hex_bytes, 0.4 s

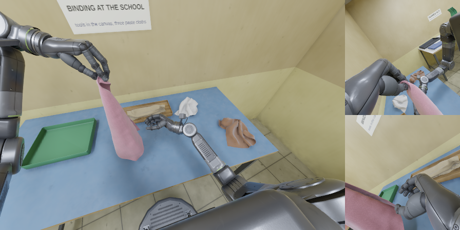R -128 484 389, -95 14 -27, -27 0 96, 29, tips 15 25 124, 21 69 125, 4 69 125, -12 69 122, -28 71 109. L -211 181 327, 50 86 -6, -86 49 -15, 0, tips 14 -40 126, 21 -53 126, 3 -51 126, -12 -47 121, -28 -49 109. Base. Camera 663, 0 73 69, 100 0 0

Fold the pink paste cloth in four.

8267FD8EB800800800B5D7FD7FD8038007FE8008037EE7FF800800800800800800800800800800800800FF3800800800800800800800800800800800800800800800800800800
